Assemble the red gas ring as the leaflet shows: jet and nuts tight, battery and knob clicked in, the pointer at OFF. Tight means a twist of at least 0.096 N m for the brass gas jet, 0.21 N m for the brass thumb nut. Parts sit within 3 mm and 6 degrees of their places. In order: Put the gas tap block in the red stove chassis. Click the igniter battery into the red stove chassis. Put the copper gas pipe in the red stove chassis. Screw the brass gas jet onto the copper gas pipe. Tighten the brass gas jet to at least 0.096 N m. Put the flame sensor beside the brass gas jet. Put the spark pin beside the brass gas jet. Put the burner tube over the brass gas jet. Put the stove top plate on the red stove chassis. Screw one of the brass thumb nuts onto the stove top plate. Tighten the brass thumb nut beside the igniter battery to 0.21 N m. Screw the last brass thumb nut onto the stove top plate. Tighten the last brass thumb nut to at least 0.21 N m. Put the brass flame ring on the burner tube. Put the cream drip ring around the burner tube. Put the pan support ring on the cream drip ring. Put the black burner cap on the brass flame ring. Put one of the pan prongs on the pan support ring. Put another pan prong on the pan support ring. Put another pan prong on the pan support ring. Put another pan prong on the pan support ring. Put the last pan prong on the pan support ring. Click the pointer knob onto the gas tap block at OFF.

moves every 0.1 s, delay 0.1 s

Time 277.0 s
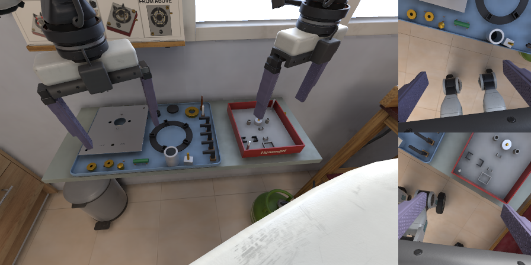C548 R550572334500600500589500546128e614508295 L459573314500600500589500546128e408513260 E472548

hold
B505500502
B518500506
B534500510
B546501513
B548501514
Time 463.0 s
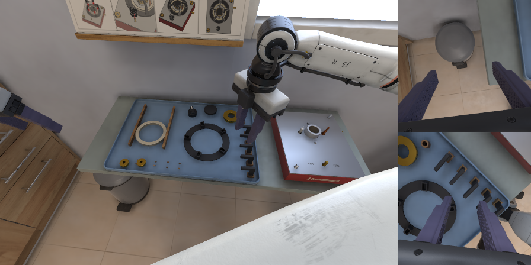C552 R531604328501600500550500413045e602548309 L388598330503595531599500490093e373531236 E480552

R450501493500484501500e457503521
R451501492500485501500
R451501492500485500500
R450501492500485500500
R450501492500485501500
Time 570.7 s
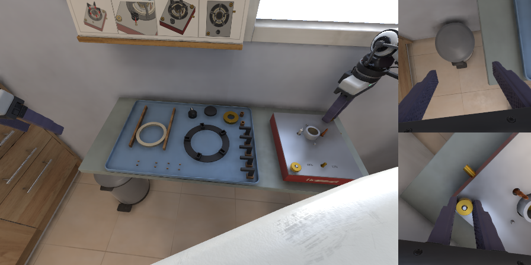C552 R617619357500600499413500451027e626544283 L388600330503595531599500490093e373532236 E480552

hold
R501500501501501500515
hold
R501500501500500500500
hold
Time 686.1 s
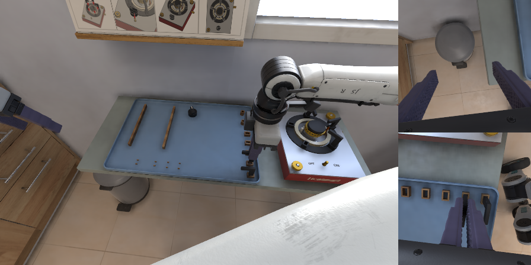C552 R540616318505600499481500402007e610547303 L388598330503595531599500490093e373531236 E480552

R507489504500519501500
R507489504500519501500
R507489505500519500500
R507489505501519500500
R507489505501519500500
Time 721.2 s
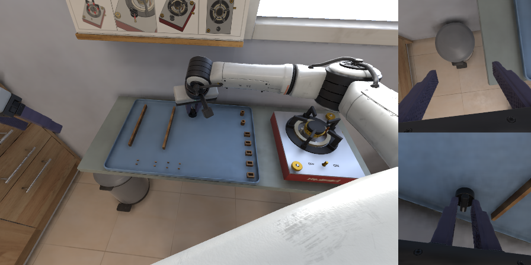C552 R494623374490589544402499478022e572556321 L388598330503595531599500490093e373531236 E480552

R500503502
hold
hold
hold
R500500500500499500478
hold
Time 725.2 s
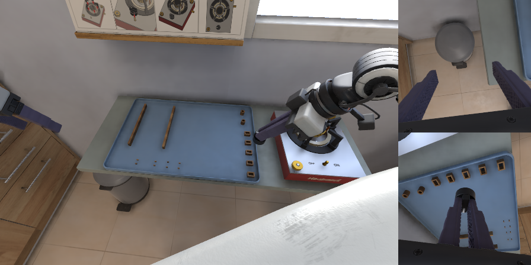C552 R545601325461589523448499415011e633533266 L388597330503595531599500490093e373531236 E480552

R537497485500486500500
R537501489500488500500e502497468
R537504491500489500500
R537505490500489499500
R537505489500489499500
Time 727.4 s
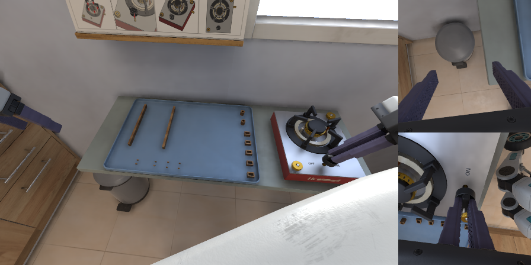C552 R591606310456590503491499400011e635529236 L388598330503595531599500490093e373531236 E480552

R500501501
R500501501
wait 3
R500500499
hold
R499501500
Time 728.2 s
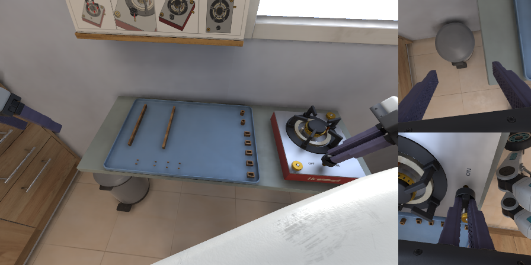C552 R591606310456590503491499400011e635529236 L388598330503595531599500490093e373531236 E480552

hold
R500501500
hold
R500501500
R500501500
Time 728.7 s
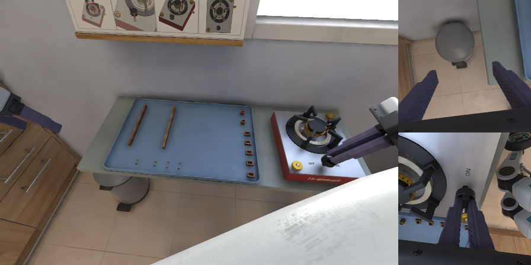C552 R591607310456590503491499400011e635529236 L388598330503595531599500490093e373531236 E480552

R500501500
R500501500
hold
R500501500
hold
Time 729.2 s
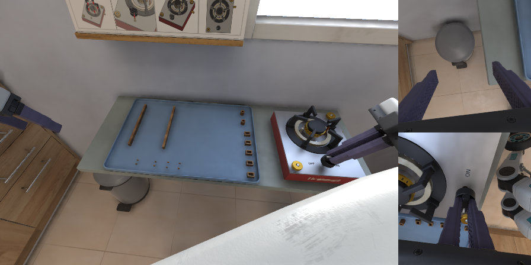C552 R590608310456590503491499400011e635529236 L388598330503595531599500490093e373531236 E480552

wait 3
R500501500
R500502500
R500502500
R500502500
R500502500
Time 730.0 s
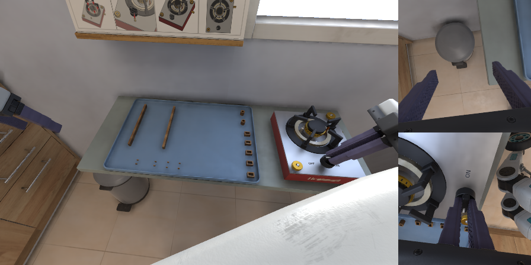C552 R590608310456590503491499400011e635529237 L388598330503595531599500490093e373531236 E480552

R500502500
R500502500
hold
hold
hold
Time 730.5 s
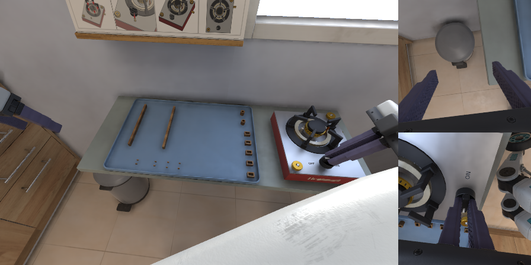C552 R590609310456590503491499400011e635529237 L388598330503595531599500490093e373531236 E480552

R500501500
hold
R500501501
R500501501
R500501500
R500501500
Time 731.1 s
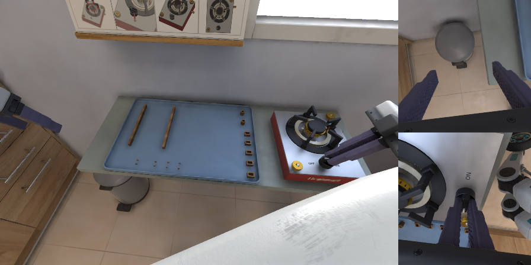C552 R590610310456590503491499400011e635529237 L388598330503595531599500490093e373531236 E480552

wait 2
R500500500
R500501500
hold
R500501500
R500501500
R500501500
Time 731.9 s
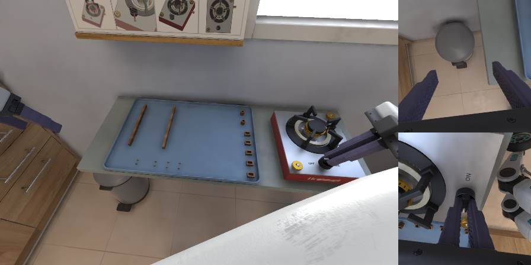C552 R591611310456590503491499400011e635529237 L388598330503595531599500490093e373531236 E480552

R500501500
hold
hold
R500502500
hold
R500502500
R499503500
hold
hold
hold
R499504500
hold
R499505500
hold
hold
R498506500
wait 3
R499507500
hold
R499508500
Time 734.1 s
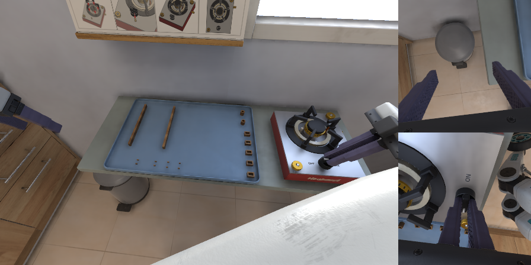C552 R591611311455589504491499400011e635529238 L388598330503595531599500490093e373531236 E480552

R500508500
hold
hold
R500509500
R500510500
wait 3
R500509500
R499507500
R499505500
R500503500
R500501499
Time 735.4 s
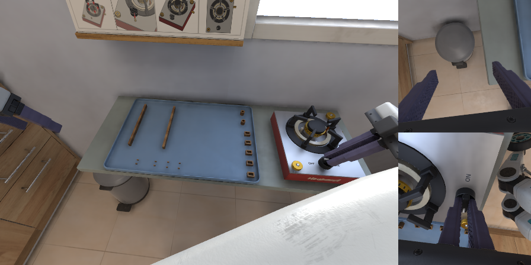C552 R591611310455589504491499400011e635529238 L388598330503595531599500490093e373531236 E480552

R499500499
R499499500
hold
R499498500
R500497500
R500497500500500500500e500503499
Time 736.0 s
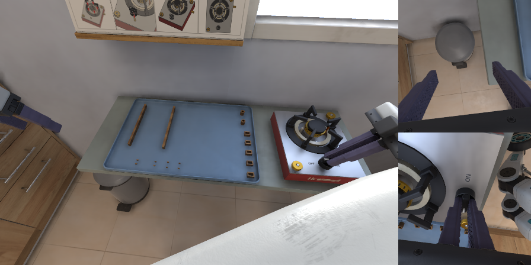C552 R590610310455589504491499400011e635529237 L388598330503595531599500490093e373531235 E480552

R500497499
hold
hold
hold
R500498501
R500496501
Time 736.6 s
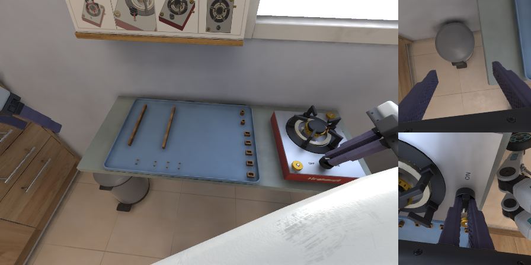C552 R591610310455589504491499400011e635529237 L388598330503595531599500490093e373531236 E480552

R500495500
R500495500
R500495500
R500495500
R500495500
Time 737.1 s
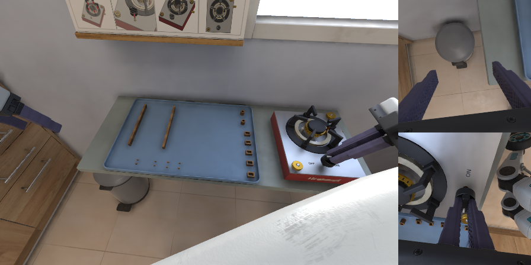C552 R591607310455589503491499400011e635529236 L388598330503595531599500490093e373531236 E480552

R500496500
R500498500
R500499500
hold
hold
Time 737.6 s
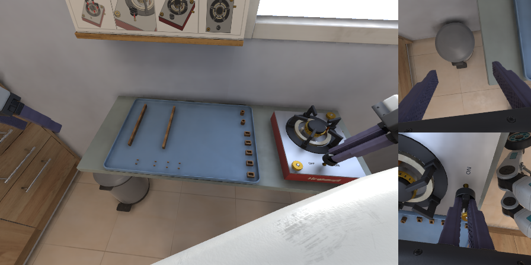C552 R591605310455589503491499400011e635529236 L388598330503595531599500490093e373531236 E480552

R500501500
hold
R500502500
hold
R500501500
R500501500
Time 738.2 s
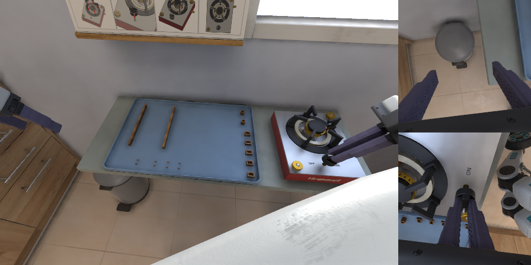C552 R591606310455589504491499400011e635529236 L388598330503595531599500490093e373531236 E480552

R500502500
R500502500
R500502500
hold
R499501500
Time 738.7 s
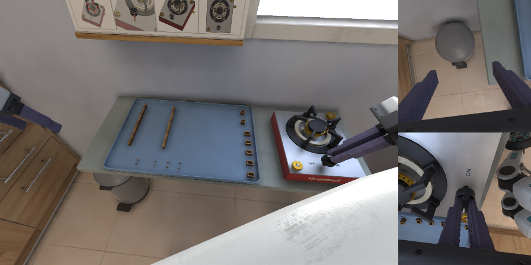C552 R591607310455589503491499400011e635529236 L388598330503595531599500490093e373531236 E480552

R499502500
hold
R501501500
hold
R500500500
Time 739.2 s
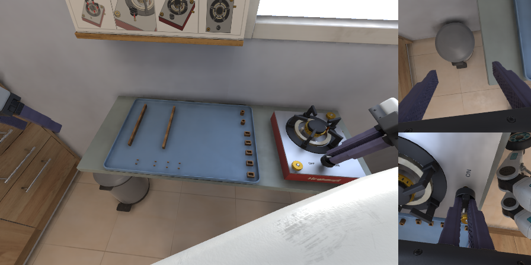C552 R591607310455589503491499400011e635529236 L388598330503595531599500490093e373531236 E480552

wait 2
R500502500
R500503500
R500504500
R500504500
R500504500
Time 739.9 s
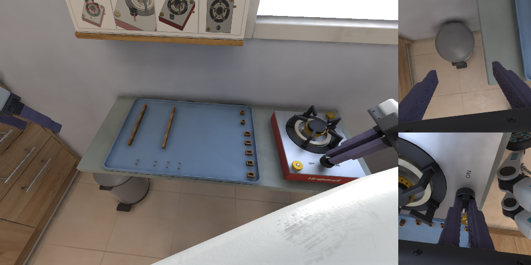C552 R591609310455589504491499400011e635529237 L388598330503595531599500490093e373531236 E480552

R500504500
R500503500
R500502500
hold
R500501500
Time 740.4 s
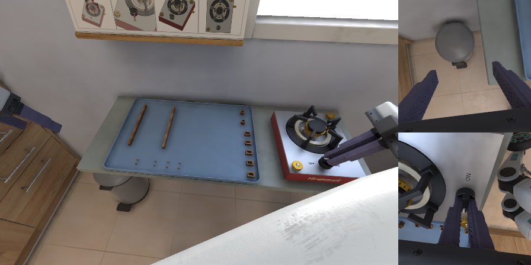C552 R591610310455589504491499400011e635529237 L388598330503595531599500490093e373531236 E480552

R500502500
hold
R500502500
hold
hold
R500502501
R500503501
hold
R500504500
hold
hold
R500505501
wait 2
R500506500
hold
R500507500
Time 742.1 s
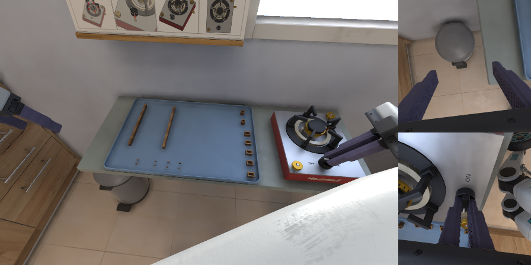C552 R591611311455589504491499400011e635529238 L388598330503595531599500490093e373531236 E480552

hold
R500508500
R500509500
hold
R499510500
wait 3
R500511500
hold
R500512500
R500513500
hold
hold
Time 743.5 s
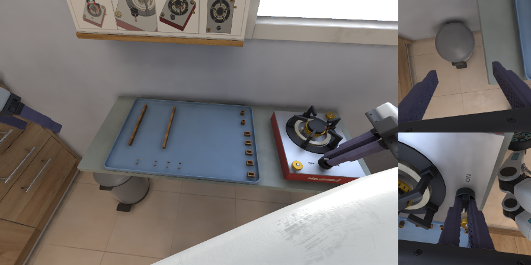C552 R591611311454589504491500400011e635529238 L388598331503595531599500490093e373531236 E480552

R500514500
hold
R500515499
R500516499
hold
R500517499
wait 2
R500515499
R500513499
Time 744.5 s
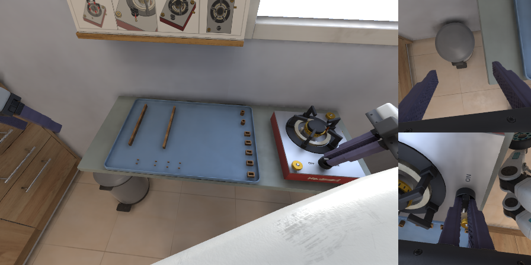C552 R591611311454588505491500400011e635529238 L388598331503595531599500490093e373531236 E480552

R500512499
R500510499
R500508500
R500506500e501503501
R500504500
R500503500
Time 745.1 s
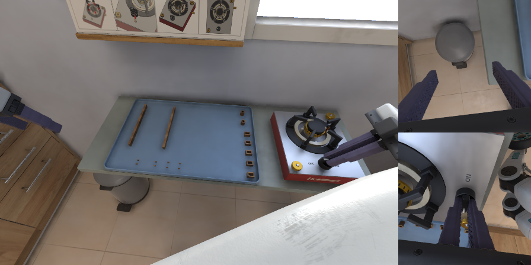C552 R591612310454589504491500400011e635531237 L388598330503595531599500490093e373531236 E480552

R500502500
hold
R500501500
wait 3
R500500500
hold
hold
R500499500
hold
hold
R500498500
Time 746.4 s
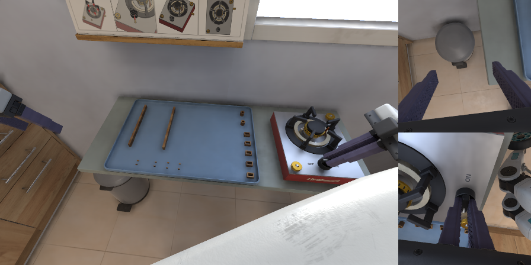C552 R591612310454589504491499400011e635531237 L388598330503595531599500490093e373531236 E480552

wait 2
R500497500
hold
R501499499
R501500500
hold
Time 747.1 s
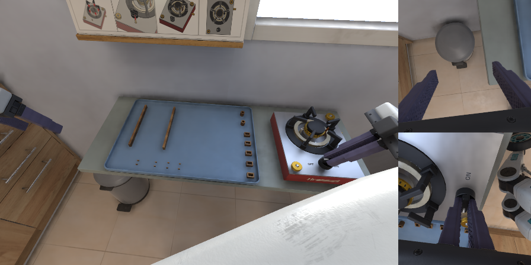C552 R591611310455589504491499400011e635531237 L388599330503595531599500490093e373531236 E480552

R500500500
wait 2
R500498500
R500496500
R500495500
R500495500
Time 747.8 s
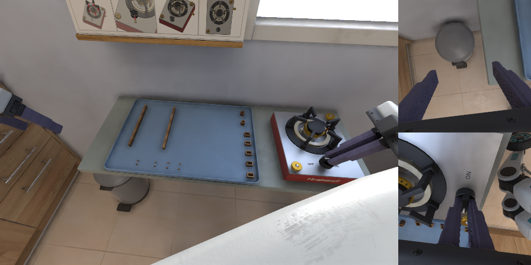C552 R591610310455589504491499400011e635530237 L388599330503595531599500490093e373531236 E480552

R500495500
R500495500
R500495500
R500496500
R500497500
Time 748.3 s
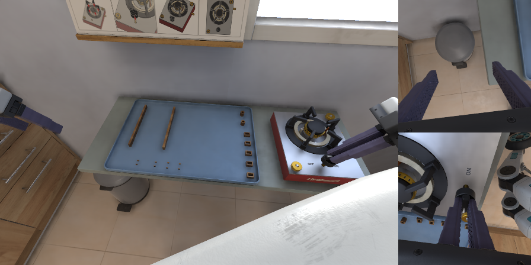C552 R591607310455589504491499400011e635530236 L388599330503595531599500490093e373531236 E480552

hold
R500500500
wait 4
R500501500
R500502500
hold
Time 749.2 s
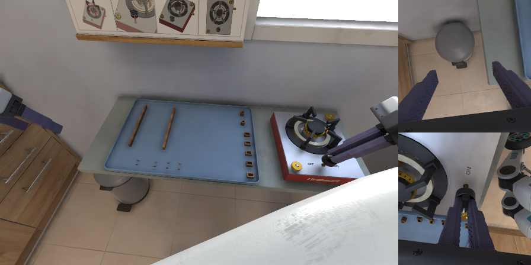C552 R591607310455589504491499400011e635530236 L388599330503595531599500490093e373531236 E480552

R500501500
R500502500
hold
R500502500
hold
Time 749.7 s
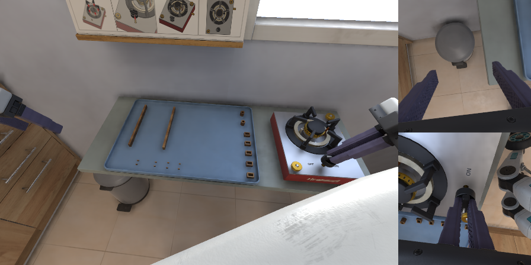C552 R591607310455589504491499400011e635530236 L388599330503595531599500490093e373531236 E480552

R500501500
R500501500
R500502500
R500502500
hold
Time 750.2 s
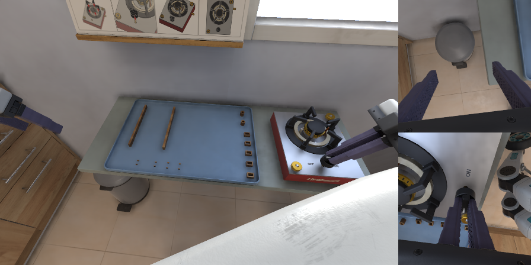C552 R591608310455589503491499400011e635530236 L388599330503595531599500490093e373531236 E480552

R500501500
hold
R500500500
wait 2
R500501500
R500503500
R500504500
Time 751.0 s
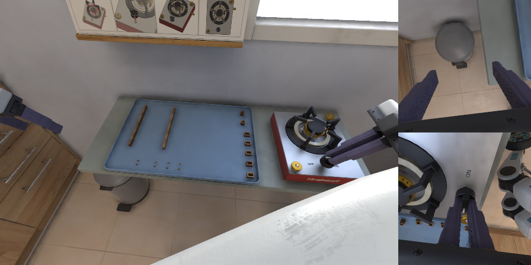C552 R591609310455589504491499400011e635530237 L388599330503595531599500490093e373531236 E480552

R500504500
R501504500
R501503500
R500503500
hold
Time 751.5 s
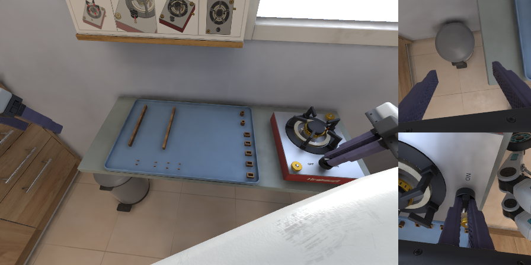C552 R591611310455589503491499400011e635530237 L388599330503595531599500490093e373531236 E480552

R500502500
R500502500
R500503500
R500503500500500500500
R501504500
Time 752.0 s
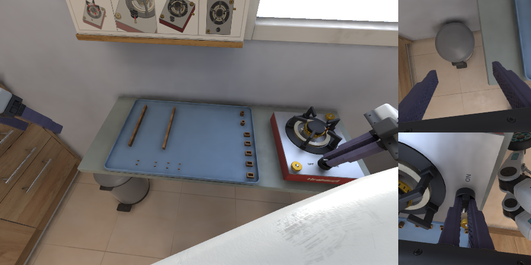C552 R591612310454589504491499400011e635530237 L388599330503595531599500490093e373531236 E480552

hold
R501506500
hold
R501508500
hold
R501510500
hold
R501511500
R500512500
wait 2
R500511500
R500509500
R500507500
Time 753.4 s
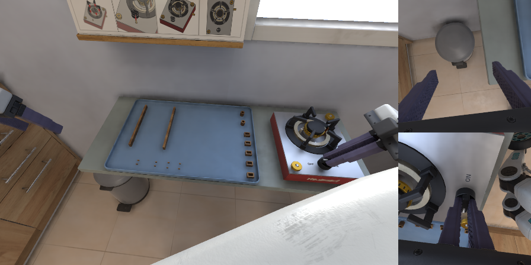C552 R591612311454589504491500400011e635530238 L388599330503595531599500490093e373531236 E480552

R500505500
R500504500
R500502500
hold
R500501500
hold
hold
R500500500
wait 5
R500499500
hold
hold
hold
R500500500
R500501500
hold
hold
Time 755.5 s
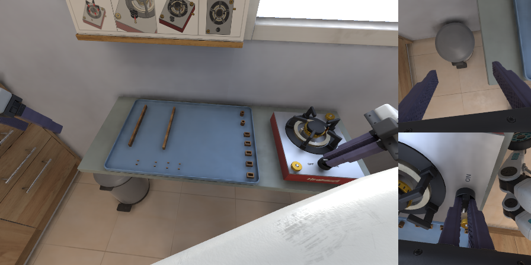C552 R591612310454589504491500400011e635530237 L388599330503595531599500490093e373531236 E480552

R500501500500500499519
hold
hold
hold
hold
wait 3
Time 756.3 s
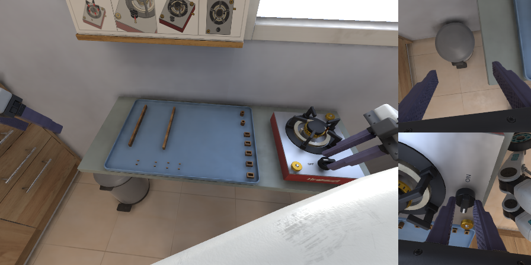C552 R591612310455589504491500400030e635530237 L388599330503595531599500490093e373531236 E480552

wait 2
R501499500
R502496500
R502494500e500504497
R502493500 Le500503500
R505490500e499500498
R511484499
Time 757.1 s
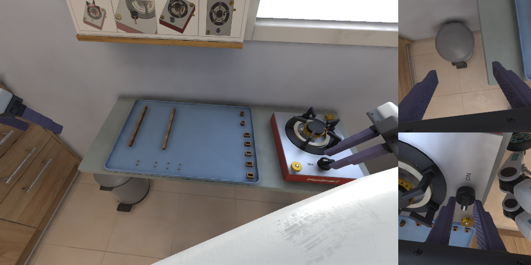C552 R592609310455589504491500400030e635530236 L388598330503595531599500490093e373532236 E480552

R515479499
R516478499
R512484500
R505493500
hold
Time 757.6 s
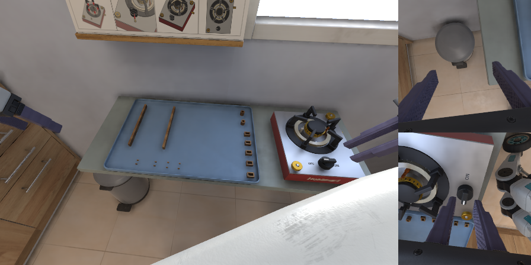C552 R598599310455589504491500400030e634529233 L388598330503595531599500490093e373531236 E480552

R500500500
hold
R500497499499500500540
R500491497499500500540
R500487496500500500540
R499486495500500500540
